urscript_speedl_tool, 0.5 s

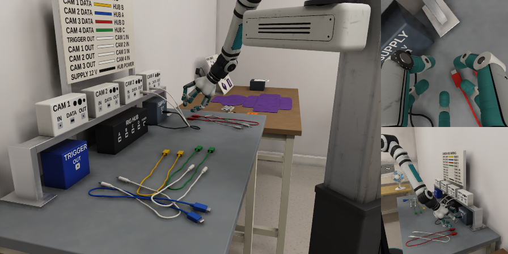R -2 326 1449, -62 76 21, 72 65 -25, 55, tips 0 -36 147, 34 -11 146, 21 28 146, -21 29 146, -33 -11 146. Base. Camera 401, 0 29 96, 100 0 0

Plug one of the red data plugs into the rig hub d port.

speedl(in_tool([0.000, 0.008, 0.008, 0.00, 0.00, 0.00]), a=5)
rq_move(160)
set_thumb([0.000, 0.000, 0.000])
set_index([0.000, 0.000, 0.000])
set_middle([0.000, 0.000, 0.000])
set_ring([0.000, 0.000, 0.000])
set_little([0.000, 0.000, 0.000])
set_base([0.000, 0.000, 0.000])
